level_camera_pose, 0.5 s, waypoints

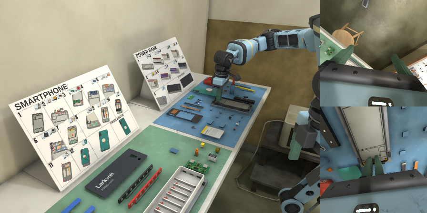R 297 565 1169, 0 100 0, -51 0 -86, 8. L 317 377 416, 0 100 0, 8 0 -100, 110. Base. Camera 1418, 0 46 89, 100 0 0
R574641542500600500449500414008 L579594354500600500508500400110 B500500500

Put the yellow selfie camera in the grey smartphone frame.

R575642542500600500449500414013 L579594354500600500507500400110
